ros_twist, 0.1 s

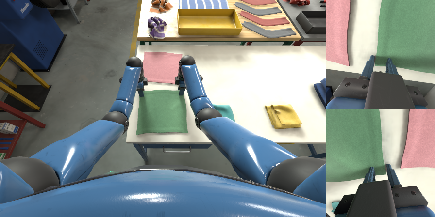R 626 -109 816, -4 4 -100, 100 3 -3, 36. L 617 131 816, -4 -3 -100, -100 -3 4, 36. Base. Head 0 62. Camera 95 0 1574, 47 0 -88, 0 -100 0

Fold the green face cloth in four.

right_twist: {linear: {x: 0.000, y: 0.000, z: 0.000}, angular: {x: 0.00, y: 0.00, z: 0.00}}
right_gripper: {position: 0.036}
left_twist: {linear: {x: 0.000, y: 0.000, z: -0.011}, angular: {x: 0.00, y: 0.00, z: 0.00}}
left_gripper: {position: 0.036}
cmd_vel: {linear: {x: 0.000, y: 0.000}, angular: {z: 0.00}}
head: {pan: 0.00, tilt: 0.00}
